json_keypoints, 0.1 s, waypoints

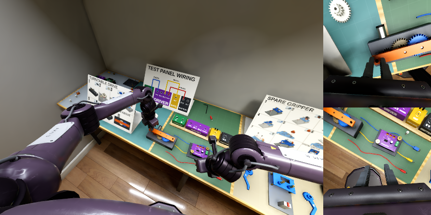R 368 -123 184, 35 12 -93, 32 -95 0, 34. L 560 176 85, 0 0 -100, -62 -79 0, 15. Base. Camera 134 16 783, 65 14 -75, 20 -98 0
{"right": {"points": [326.0, -137.5, 295.3, 359.6, -98.0, 183.8, 377.0, -148.7, 183.9]}, "left": {"points": [559.7, 176.6, 205.1, 548.7, 162.6, 85.1, 570.3, 190.0, 85.0]}, "base": [0.0, 0.0, 0.000]}

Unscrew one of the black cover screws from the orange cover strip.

{"right": {"points": [326.6, -138.5, 295.2, 359.9, -98.2, 183.9, 377.3, -148.8, 183.6]}, "left": {"points": [559.3, 176.2, 205.0, 552.8, 168.6, 85.0, 565.1, 184.4, 85.0]}, "base": [0.0, 0.1, 0.000]}
